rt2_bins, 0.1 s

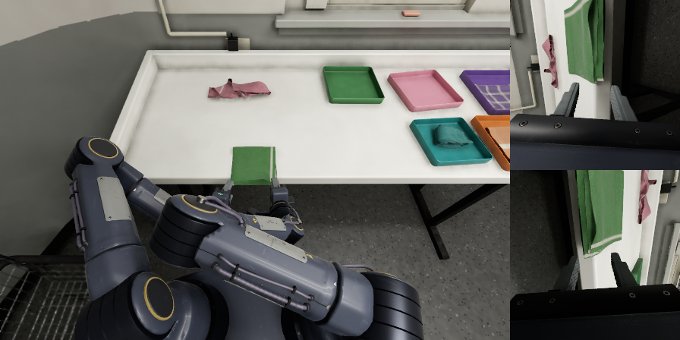R 447 -65 37, 87 7 -49, 49 4 87, 47. L 439 88 32, 87 -18 -46, -45 10 -89, 46. Base. Head 0 56. Camera 44 2 748, 56 0 -83, 0 -100 0

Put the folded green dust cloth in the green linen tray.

0 129 128 124 129 116 130 147 131 127 125 126 121 130 149 128 128 128 128 128
